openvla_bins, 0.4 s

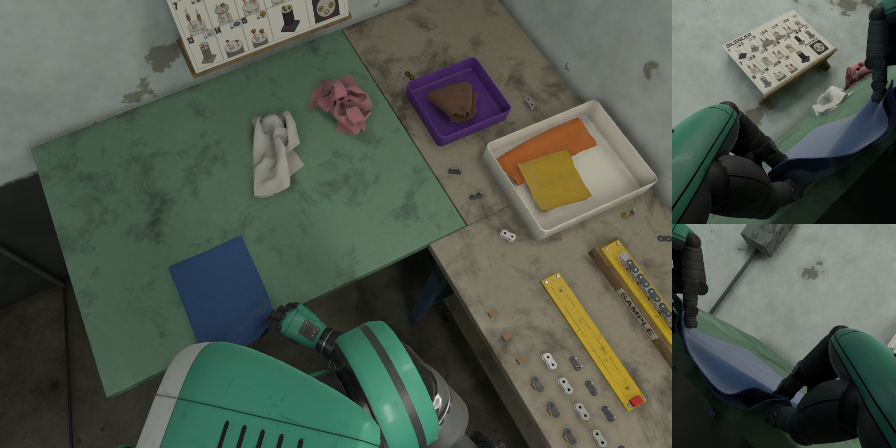R -150 225 1209, -66 -7 75, -58 -59 -56, 0, tips 15 38 125, 16 54 126, 6 45 63, -10 43 56, -22 42 51. L -284 284 1185, 12 -42 90, -10 90 43, 0, tips 15 -38 126, 17 -53 126, 6 -44 68, -10 -41 60, -21 -40 55. Base. Camera 2042, 0 -39 -92

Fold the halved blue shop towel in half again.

121 110 118 103 152 121 1 128 128 128 128 128 128 128 128 128 128 128 128 128 128 128 121 112 118 94 132 122 0 129 128 127 128 129 128 128 127 127 127 127 127 128 127 127 128 128 128
